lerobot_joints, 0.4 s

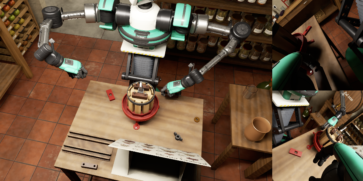R joints 105 66 -91 92 132 -94 -80, 423 -269 272, -1 0 -100, -34 94 0, 31, tips 15 24 125, 24 70 126, 7 70 125, -10 40 66, -21 39 60. L joints 85 93 -106 132 106 -47 -59, 285 224 69, 0 0 -100, -11 99 0, 76, tips 15 1 126, 24 -89 125, 6 -89 125, -10 -41 57, -22 -42 51. Torso joints 306. Base. Camera 1075 179 1146, -58 -12 -81, -21 98 0
{"right_j1.pos": 104.9, "right_j2.pos": 66.4, "right_j3.pos": -91.5, "right_j4.pos": 92.1, "right_j5.pos": 131.7, "right_j6.pos": -93.7, "right_j7.pos": -79.9, "right_grip.pos": 33, "right_thumb_x.pos": 15.1, "right_thumb_y.pos": 23.7, "right_thumb_z.pos": 124.7, "right_index_x.pos": 23.5, "right_index_y.pos": 69.6, "right_index_z.pos": 125.6, "right_middle_x.pos": 6.8, "right_middle_y.pos": 70.4, "right_middle_z.pos": 125.2, "right_ring_x.pos": -9.7, "right_ring_y.pos": 40.4, "right_ring_z.pos": 65.9, "right_little_x.pos": -21.2, "right_little_y.pos": 39.0, "right_little_z.pos": 59.5, "left_j1.pos": 84.7, "left_j2.pos": 92.8, "left_j3.pos": -106.2, "left_j4.pos": 132.1, "left_j5.pos": 106.0, "left_j6.pos": -47.1, "left_j7.pos": -59.4, "left_grip.pos": 79, "left_thumb_x.pos": 15.0, "left_thumb_y.pos": 1.5, "left_thumb_z.pos": 125.6, "left_index_x.pos": 23.8, "left_index_y.pos": -89.1, "left_index_z.pos": 125.5, "left_middle_x.pos": 6.4, "left_middle_y.pos": -89.3, "left_middle_z.pos": 125.2, "left_ring_x.pos": -9.7, "left_ring_y.pos": -41.3, "left_ring_z.pos": 57.2, "left_little_x.pos": -21.8, "left_little_y.pos": -41.5, "left_little_z.pos": 51.3, "t1.pos": 306.1, "forward.pos": 0.0, "left.pos": 0.0, "turn_left.pos": 0.0}

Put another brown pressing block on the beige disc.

{"right_j1.pos": 104.9, "right_j2.pos": 66.5, "right_j3.pos": -91.5, "right_j4.pos": 92.1, "right_j5.pos": 131.7, "right_j6.pos": -93.7, "right_j7.pos": -80.0, "right_grip.pos": 33, "right_thumb_x.pos": 15.0, "right_thumb_y.pos": 23.8, "right_thumb_z.pos": 124.7, "right_index_x.pos": 23.5, "right_index_y.pos": 69.7, "right_index_z.pos": 125.6, "right_middle_x.pos": 6.8, "right_middle_y.pos": 70.5, "right_middle_z.pos": 125.2, "right_ring_x.pos": -9.7, "right_ring_y.pos": 40.4, "right_ring_z.pos": 65.9, "right_little_x.pos": -21.0, "right_little_y.pos": 38.9, "right_little_z.pos": 59.6, "left_j1.pos": 99.2, "left_j2.pos": 76.9, "left_j3.pos": -99.3, "left_j4.pos": 127.2, "left_j5.pos": 121.6, "left_j6.pos": -67.1, "left_j7.pos": -63.9, "left_grip.pos": 63, "left_thumb_x.pos": 15.1, "left_thumb_y.pos": -13.6, "left_thumb_z.pos": 127.0, "left_index_x.pos": 22.9, "left_index_y.pos": -80.8, "left_index_z.pos": 125.6, "left_middle_x.pos": 6.3, "left_middle_y.pos": -81.2, "left_middle_z.pos": 124.9, "left_ring_x.pos": -10.2, "left_ring_y.pos": -42.1, "left_ring_z.pos": 56.4, "left_little_x.pos": -21.4, "left_little_y.pos": -41.5, "left_little_z.pos": 51.2, "t1.pos": 306.2, "forward.pos": 0.2, "left.pos": -0.1, "turn_left.pos": 0.0}
